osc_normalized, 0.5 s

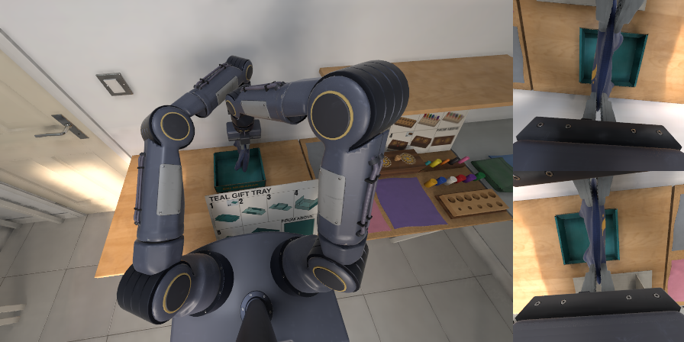R 486 -29 285, 14 1 -99, 0 -100 -1, 8. L 605 -35 284, -2 1 -100, 0 100 1, 7. Base. Head -8 58. Camera 42 -14 808, 52 -7 -85, -14 -99 0

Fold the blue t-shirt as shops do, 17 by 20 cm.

[0.000, 0.006, 0.000, -0.004, 0.000, 0.000, 0.92, -0.001, 0.006, 0.000, -0.004, 0.000, 0.000, 0.92, 0.000, 0.003, 0.000, 0.000, 0.000]
